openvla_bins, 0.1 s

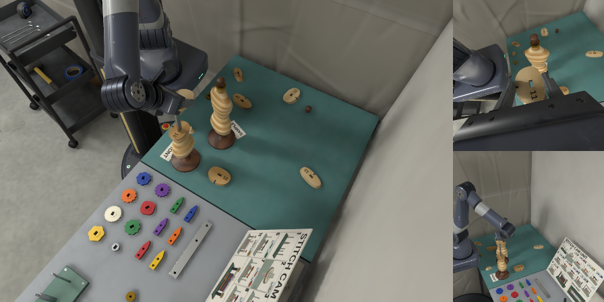R -124 -144 864, 39 -13 91, 83 47 -29, 57. Base. Camera 986, 1 -53 -85

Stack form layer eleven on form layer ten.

123 130 130 129 127 127 118 128 128 128
